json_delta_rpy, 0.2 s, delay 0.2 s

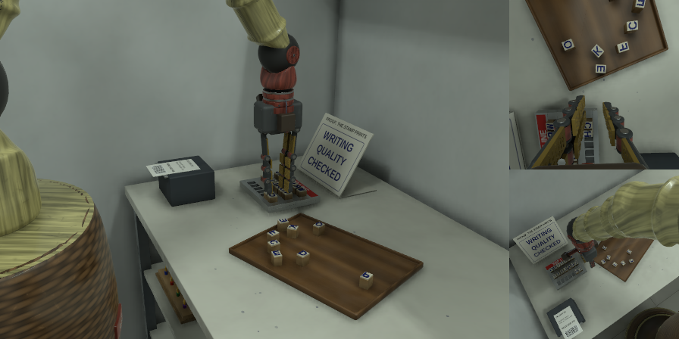R 506 343 89, 0 0 -100, -95 -30 0, 28. Base. Camera 330 -682 531, 11 92 -37, 99 -13 0

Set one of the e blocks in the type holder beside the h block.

{"arm": {"position": {"x": 0.6, "y": -18.3, "z": -11.2}, "rotation": {"roll": 0.4, "pitch": 0.0, "yaw": 0.5}}}
